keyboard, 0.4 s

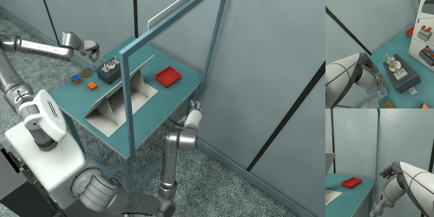R 165 1055 770, -21 70 68, 62 -45 65, 104, tips 9 -10 133, 25 112 135, 7 113 135, -11 113 131. L -342 1079 1154, 4 100 5, -61 6 -79, 1, tips 16 -37 134, 18 -62 135, 7 -48 69, -11 -45 62. Base. Camera 1220, 4 80 60, 100 -5 0

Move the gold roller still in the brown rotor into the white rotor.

L> d78 f1 x1 ring -1 -2 -1
